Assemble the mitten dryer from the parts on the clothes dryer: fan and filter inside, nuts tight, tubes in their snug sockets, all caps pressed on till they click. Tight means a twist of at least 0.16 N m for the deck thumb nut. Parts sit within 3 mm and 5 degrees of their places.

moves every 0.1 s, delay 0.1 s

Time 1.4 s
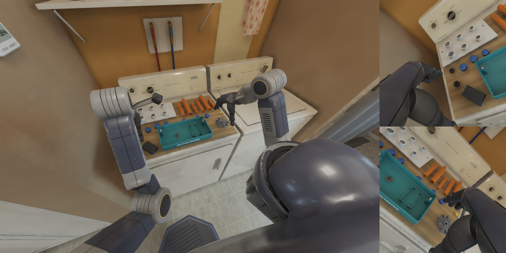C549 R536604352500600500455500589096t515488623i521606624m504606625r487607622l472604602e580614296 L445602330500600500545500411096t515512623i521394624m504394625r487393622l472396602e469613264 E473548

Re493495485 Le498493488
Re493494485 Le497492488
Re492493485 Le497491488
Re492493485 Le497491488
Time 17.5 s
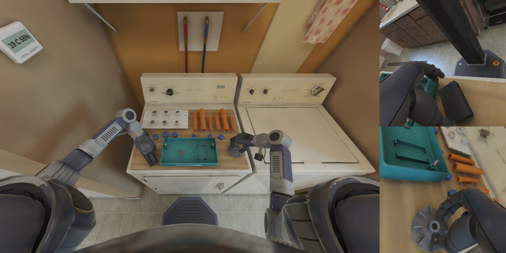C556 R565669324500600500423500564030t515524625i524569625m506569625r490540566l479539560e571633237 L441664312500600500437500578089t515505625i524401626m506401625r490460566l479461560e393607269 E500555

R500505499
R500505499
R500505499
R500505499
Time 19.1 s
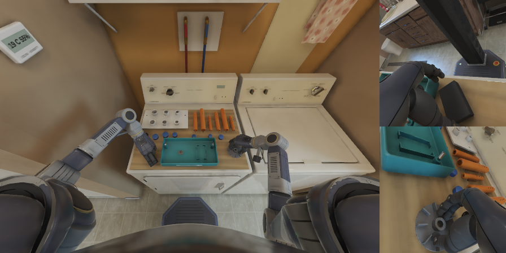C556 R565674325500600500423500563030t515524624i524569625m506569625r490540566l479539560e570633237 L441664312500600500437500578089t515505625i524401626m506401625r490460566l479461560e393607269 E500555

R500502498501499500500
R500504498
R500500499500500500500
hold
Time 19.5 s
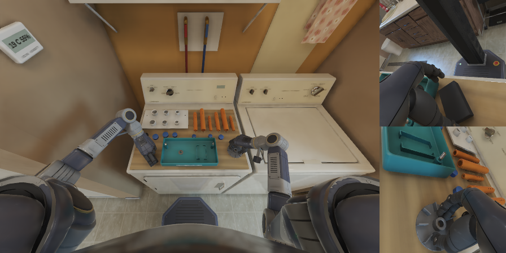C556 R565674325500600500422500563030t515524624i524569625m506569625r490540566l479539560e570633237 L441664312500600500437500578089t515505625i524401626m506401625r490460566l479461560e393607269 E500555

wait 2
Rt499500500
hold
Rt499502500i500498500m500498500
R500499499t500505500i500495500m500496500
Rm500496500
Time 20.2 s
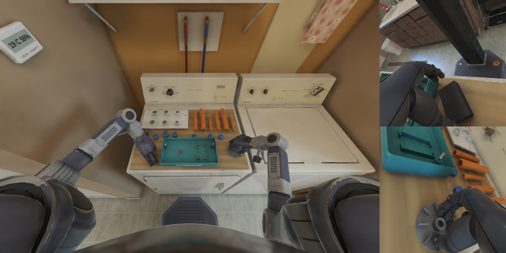C556 R565674324500600500422500563026t515526624i524567625m506567625r490540566l479539560e569633237 L441664312500600500437500578089t515505625i524401626m506401625r490460566l479461560e393607269 E500555

R500499499t500505500i500495500m500496500
Rt500504500i500495500m500496500
Rt500504500m500496500
Rt500505498i499498499m500498499r500500499l500500499
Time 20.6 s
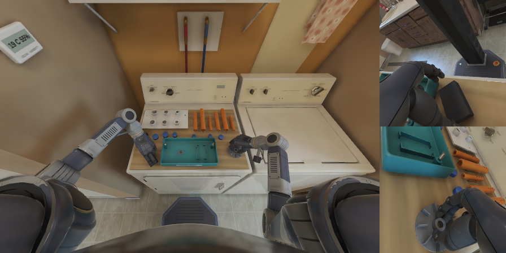C556 R565674324500600500422500563018t515530625i524563626m506563625r490540566l479539560e569633237 L441664312500600500437500578089t515505625i524401626m506401625r490460566l479461560e393607268 E500555

R498495499t501514496i499495498m500496498r500500497l500500497
R495488499500499500500t502520493i498491497m500493496
R483475498m500492496r500500497l501500497
R468462498501498500500t502519493i498489496m500490496r500500497
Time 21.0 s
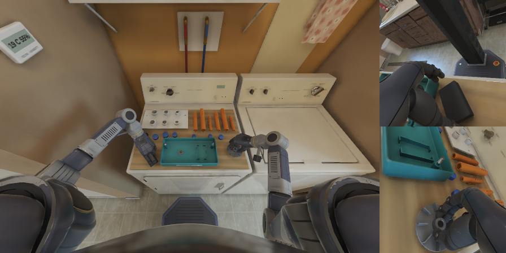C556 R561668324500600500422500562016t515532624i523563625m506563624r490540563l479539557e569633237 L441664312500600500437500578089t515505625i524401626m506401625r490460566l479461560e393607268 E500555

R454456497500497500500l501501498
R445457496500497500500r500500497l500501498
R442469496500497501500i499489497l500500498e508498514
R442484497500497501500r500500497l500500498e506498515
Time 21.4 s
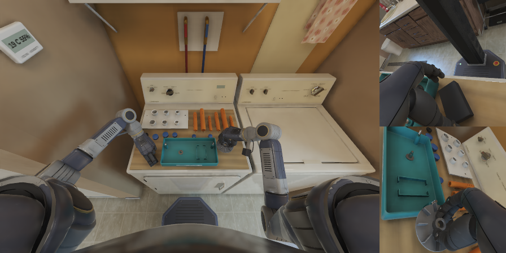C556 R538651323500600501419500559015t515532624i524562625m506563624r491540560l479540554e571633242 L441664312500600500437500578089t515505625i524401626m506401625r490460566l479461560e393607269 E500555

R442494497500497501500e503498517
R442498496500497500500
R442501496500497500500r499501499l500501499
R442503497501496501500
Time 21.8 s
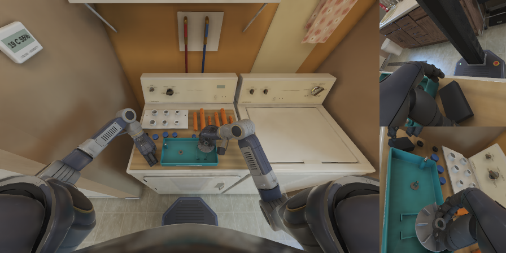C556 R512650322501600500416501555015t515532624i524562625m507563625r490540558l479540552e572632251 L441664312500600500437500578089t515505625i524401626m506401625r490460566l479461560e393607269 E500555

R443512497501497501500
R445523497500497501500r500501499l500501499
R454527497
R467524498501498501500
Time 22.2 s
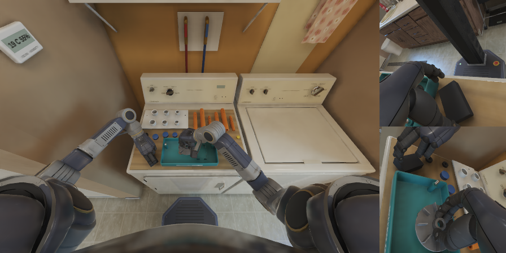C556 R489658321500600500414500550015t515532624i524562625m507563625r490542557l478542551e568630262 L441664312500600500437500578089t515505625i524401626m506401625r490460566l479461560e393607268 E500555

R483515499r500502499
R496506499
hold
R502500500
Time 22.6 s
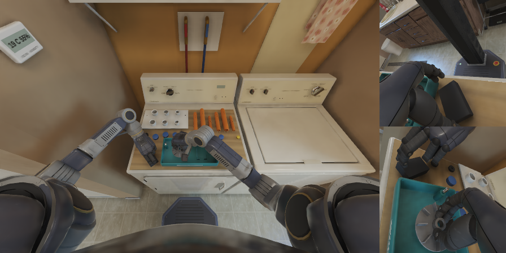C556 R484662321500600500413499549015t515532624i524562625m507563625r490543556l478542551e566630263 L441664312500600500437500578089t515505625i524401626m506401625r490460566l479461560e393607268 E500555

hold
hold
R502501499500501500500
R502503499
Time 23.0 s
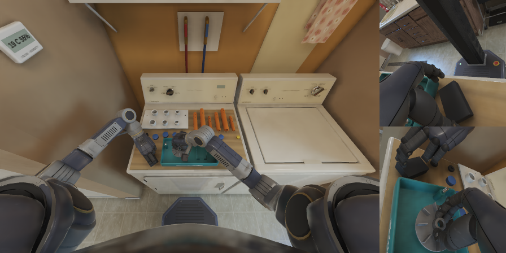C556 R484663321499600500413499550015t515532624i524562625m507563625r490543556l478542551e566630262 L441664312500600500437500578089t515505625i524401626m506401625r490460566l479461560e393607268 E500555

R502504499
R502505499500500499500
R501505499
R500505499e502498502
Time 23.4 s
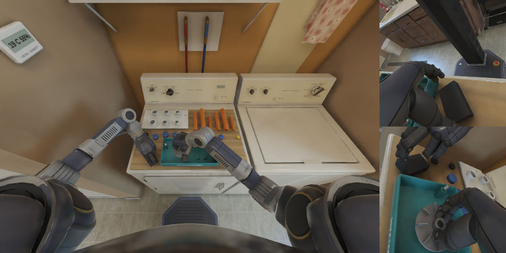C556 R484665321500600500414500550015t515532624i524562625m507563625r490543556l478542551e566631262 L441664312500600500437500578089t515505625i524401626m506401625r490460566l479461560e393607268 E500555

R501505499
R501505499
R501505498
R501505499
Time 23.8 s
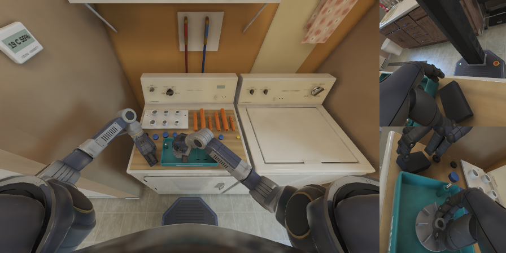C556 R484668321500600500413500550015t515532624i524562625m507563625r490543556l478542551e566631261 L441664312500600500437500578089t515505625i524401626m506401625r490460566l479461560e393607268 E500555

R501505499
R500505499
R501505499
R501505499
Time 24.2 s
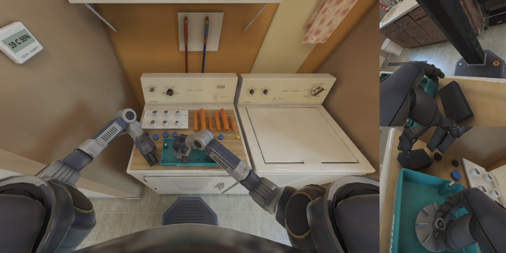C556 R484670321500600500413500550015t515532624i524562625m507562624r490543556l478542551e566631260 L441664312500600500437500578089t515505625i524401626m506401625r490460566l479461560e393607268 E500555

R501505499
R500504499
hold
hold
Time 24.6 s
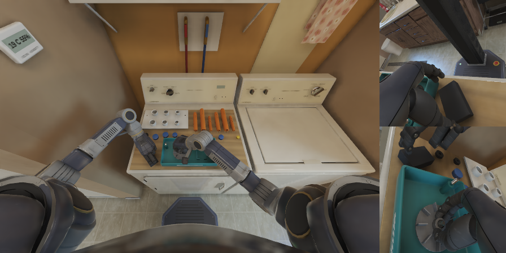C556 R484672321500600500414500550015t515532624i524562625m507562624r490543556l478542551e566631260 L441664312500600500437500578089t515505625i524401626m506401625r490460566l479461560e393607268 E500555

Rt502517495i498491497m499493498 L502502499
R501499499t501507498i499496499m500497499 L503505500
R501498499t500499500i500501500m500501500 L503511500
R501495499t500498500i500502500m500502500 L502516499
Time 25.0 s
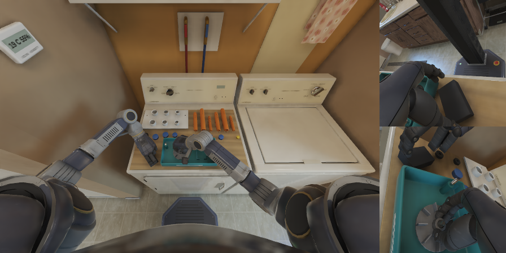C556 R484672321500600500413500550017t516530624i524563626m506563625r490543556l478542551e566631260 L442667312500600500437500578089t515505625i524401626m506401625r490460566l479461560e394608269 E500555

R501485499t500497500i500503500m500503500 L501515498
R504474499t500497500i500504500m500504500 L501511499t500496500i500504500m500504500
R514465502500499500500t500497500 L501506499t500491500i500508500m500506500
R526462507499498500500t500497500i500504500m500503500r500498504l501498502 L501503499t500492501i500503500m500504500r500500499l500500499
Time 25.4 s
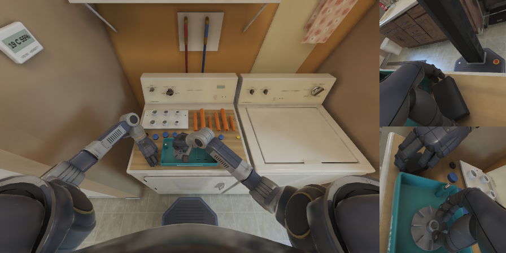C556 R487661322500600501413500550025t515527624i524567626m506567625r490543556l478542551e568630262 L442672312500600500437500578081t515501625i524406626m506405625r490460566l479461560e396610269 E500555

R540471511499497500500t500497500m500502500r500499503l501497503e519493505 Lt500481501i499509501m500510500r500500497l500500497
R552483514500496500500r500498507l500498505e522495497 Lt501470499i499514501m500515499
R557493515500495500500m500501500r500500504e521496493 Lt501469498i499516501m500516499r500500497l501500497
R558498515500495500500r500500504l500500502e519494494 L501498499t501469497i499516500m500516498r500500497l501499497
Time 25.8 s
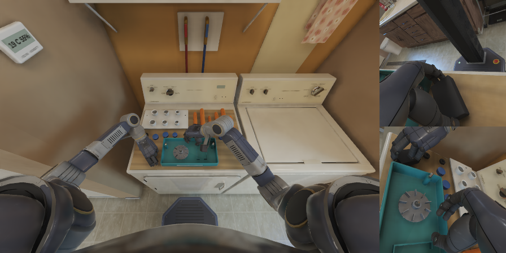C556 R507652328500600500411500545030t515524624i524569626m506569625r490541562l478539556e576628261 L442672312500600500437500578074t515497625i524408626m506407625r490460563l479461557e395610269 E500555

R557500515499495500500r500500502l501500502 L500493499r500500497
R557500515499495500500r500500502 L501486499t502469497r500500497l500500498
R557500515500495500500l500500502 L504472499500501500500r500500497l500500498
R557499515500495500500r500499501l500500502 L511459500500503500500e493485512
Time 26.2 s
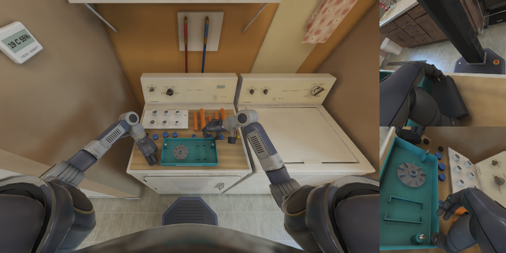C556 R532653335499600500407499538030t515524624i524570626m506570625r490541565l479539558e584625259 L443666312500600500437500578074t515497625i524408626m506408625r490460559l479460554e394608269 E500555

R557500515500495499500r500499501 L526453502500507500500r500499498l500499498e495474529
R557502516500496499500 L541454504500511500500e504467543
R557510516500496500500r500500501 L551465506500514500500e518470550
R555519515500495500500 L557479507500515500500r499499499l500499499e533481549
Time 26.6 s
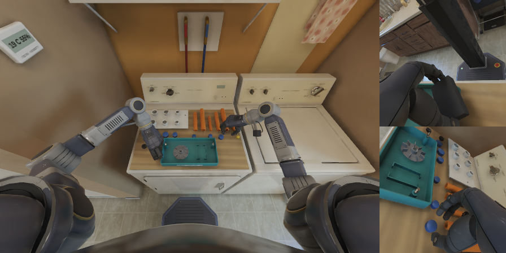C556 R557655342500600500405500531030t515524624i524570626m506570625r490540566l479539560e592618263 L459647314499600500450499587074t515497625i524408626m506408625r491459557l479459552e396596286 E500555

R547525512500496500500 L559490506500516499500e544490544
R536526509500497500500 L558498506500516499500e552493539
R520517504 L557506506500516500500r500498499e557494533
R507507501 L557514505500516499500e563496527
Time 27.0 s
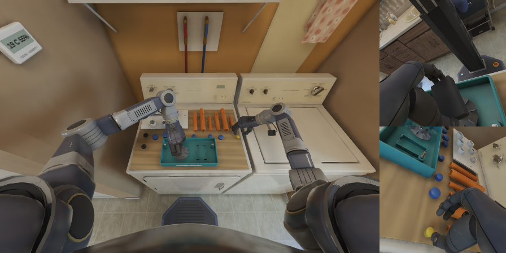C556 R573665346499600499404499527030t515524624i524570626m506570625r490540566l479539560e594614267 L484646317499600500473500596074t515497625i524408626m506408625r490458556l478458551e418592303 E500555

R501501499 L557527505500516499500e569499519
L555537506501515499500e575501511
L546537505501513500500
L535530503501510500500
